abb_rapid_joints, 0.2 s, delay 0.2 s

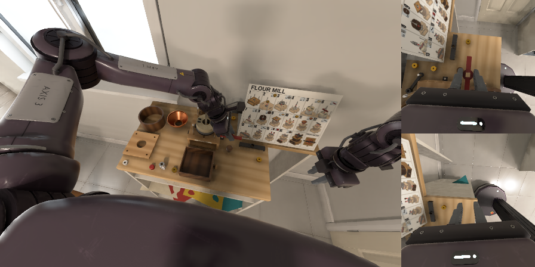R joints 125 78 -134 124 -78 1 34, 365 -340 212, 0 0 -100, -99 -17 0, 26. L joints 99 25 -116 98 -38 13 -103, 484 -41 201, 1 -50 -86, -100 -2 0, 25. Torso joints 871. Base. Head 12 56. Camera 126 13 719, 54 12 -83, 22 -98 0
T_ROB_R: MoveAbsJ [125.1,77.5,-133.8,123.6,-78.2,0.8,33.8], vmax, fine, tool0;
T_ROB_R: g_MoveTo 25.6;
T_ROB_L: MoveAbsJ [99.0,25.4,-115.9,97.6,-37.6,12.8,-102.9], vmax, fine, tool0;
T_ROB_L: g_MoveTo 24.8;
Set_torso [870.7];
Set_base [0.0,0.0,0.0];
Set_head [12.5,56.0];

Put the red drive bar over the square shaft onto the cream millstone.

T_ROB_R: MoveAbsJ [125.1,77.6,-133.8,123.6,-78.3,0.7,33.7], vmax, fine, tool0;
T_ROB_L: MoveAbsJ [106.1,31.5,-116.2,92.6,-42.6,25.0,-109.2], vmax, fine, tool0;
T_ROB_L: g_MoveTo 12.8;
